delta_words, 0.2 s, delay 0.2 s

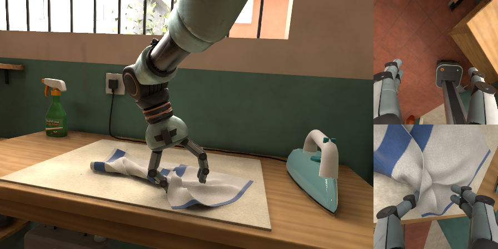R 10 218 539, 40 92 5, 91 -40 10, 58, tips 0 -38 145, 12 37 147, -12 37 147. L -755 47 440, 0 100 0, 85 0 52, 126, tips 0 75 145, 12 -74 147, -12 -74 147. Camera 249, 1 17 99, 100 -7 0

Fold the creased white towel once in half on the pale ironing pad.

R right 13 up 2 near 16 tipright 1 open 2t500499500i500500500m500500500 L right 1 tipaway 0
